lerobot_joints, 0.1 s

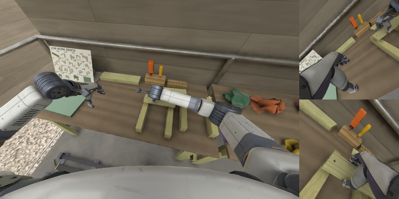R joints 56 20 -77 92 22 -85 81, 581 -40 100, 0 0 -100, 98 -21 0, 57, tips 15 11 125, 21 83 125, 4 84 125, -12 84 121, -28 78 109. L joints 23 66 -19 129 57 -75 30, 467 285 252, 0 0 -100, -97 26 0, 82, tips 15 2 124, 21 -95 126, 4 -95 126, -12 -96 122, -28 -95 107. Torso joints 740. Base. Head 0 52. Camera 125 0 684, 62 0 -79, 0 -100 0
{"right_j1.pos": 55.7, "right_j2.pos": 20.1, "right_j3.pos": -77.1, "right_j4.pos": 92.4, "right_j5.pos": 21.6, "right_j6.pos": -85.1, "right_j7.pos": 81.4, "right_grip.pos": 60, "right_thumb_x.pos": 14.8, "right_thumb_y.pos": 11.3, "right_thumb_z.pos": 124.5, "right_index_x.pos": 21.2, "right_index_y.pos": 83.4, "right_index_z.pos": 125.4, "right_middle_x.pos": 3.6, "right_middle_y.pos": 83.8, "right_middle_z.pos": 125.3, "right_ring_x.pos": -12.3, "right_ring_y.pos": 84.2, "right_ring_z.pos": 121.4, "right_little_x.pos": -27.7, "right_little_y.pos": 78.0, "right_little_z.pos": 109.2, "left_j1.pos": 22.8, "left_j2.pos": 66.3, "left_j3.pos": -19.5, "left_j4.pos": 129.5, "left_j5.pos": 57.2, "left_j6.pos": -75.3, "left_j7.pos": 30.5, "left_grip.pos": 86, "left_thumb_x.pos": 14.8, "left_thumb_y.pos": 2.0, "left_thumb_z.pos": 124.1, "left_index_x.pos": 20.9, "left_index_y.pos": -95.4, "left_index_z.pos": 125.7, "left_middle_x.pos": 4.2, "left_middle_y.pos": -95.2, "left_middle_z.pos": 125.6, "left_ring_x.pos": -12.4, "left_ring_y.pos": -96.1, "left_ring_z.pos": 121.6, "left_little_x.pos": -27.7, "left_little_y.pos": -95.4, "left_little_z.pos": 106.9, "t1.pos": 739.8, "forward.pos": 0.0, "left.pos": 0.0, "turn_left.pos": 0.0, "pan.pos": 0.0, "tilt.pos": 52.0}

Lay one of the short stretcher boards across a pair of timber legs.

{"right_j1.pos": 55.6, "right_j2.pos": 19.9, "right_j3.pos": -77.1, "right_j4.pos": 92.0, "right_j5.pos": 21.5, "right_j6.pos": -84.9, "right_j7.pos": 81.3, "right_grip.pos": 44, "right_thumb_x.pos": 17.7, "right_thumb_y.pos": 61.4, "right_thumb_z.pos": 106.7, "right_index_x.pos": 20.7, "right_index_y.pos": 52.6, "right_index_z.pos": 119.3, "right_middle_x.pos": 4.7, "right_middle_y.pos": 64.4, "right_middle_z.pos": 121.1, "right_ring_x.pos": -11.7, "right_ring_y.pos": 76.4, "right_ring_z.pos": 120.6, "right_little_x.pos": -27.7, "right_little_y.pos": 77.9, "right_little_z.pos": 109.2, "left_j1.pos": 22.8, "left_j2.pos": 66.3, "left_j3.pos": -19.4, "left_j4.pos": 129.4, "left_j5.pos": 57.3, "left_j6.pos": -75.3, "left_j7.pos": 30.5, "left_grip.pos": 86, "left_thumb_x.pos": 14.7, "left_thumb_y.pos": 1.8, "left_thumb_z.pos": 124.1, "left_index_x.pos": 20.9, "left_index_y.pos": -95.3, "left_index_z.pos": 125.7, "left_middle_x.pos": 4.2, "left_middle_y.pos": -95.0, "left_middle_z.pos": 125.6, "left_ring_x.pos": -12.3, "left_ring_y.pos": -96.0, "left_ring_z.pos": 121.6, "left_little_x.pos": -27.9, "left_little_y.pos": -96.8, "left_little_z.pos": 106.2, "t1.pos": 739.8, "forward.pos": -0.1, "left.pos": -0.3, "turn_left.pos": 0.0, "pan.pos": -0.2, "tilt.pos": 52.0}
